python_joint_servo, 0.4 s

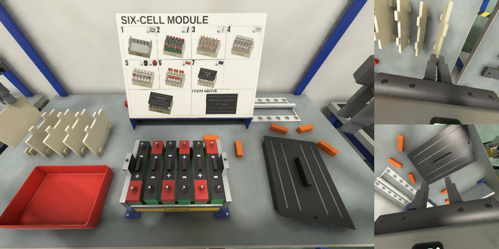R joints 128 79 -107 125 -72 103 -17, 320 -320 217, 0 0 -100, -90 44 0, 36. L joints 121 70 -121 75 -80 91 3, 445 503 166, 0 0 -100, -1 100 0, 5. Torso joints 410. Base. Head 0 49. Camera 118 0 431, 66 0 -75, 0 -100 0
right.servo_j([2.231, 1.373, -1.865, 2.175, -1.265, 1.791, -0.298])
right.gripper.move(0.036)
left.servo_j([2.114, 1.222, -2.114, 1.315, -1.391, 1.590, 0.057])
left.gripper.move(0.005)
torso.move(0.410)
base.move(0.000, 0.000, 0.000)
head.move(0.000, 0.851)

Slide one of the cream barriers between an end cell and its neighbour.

right.servo_j([2.230, 1.374, -1.866, 2.176, -1.267, 1.790, -0.299])
left.servo_j([2.263, 1.220, -2.049, 1.517, -1.354, 1.765, 0.274])
left.gripper.move(0.000)
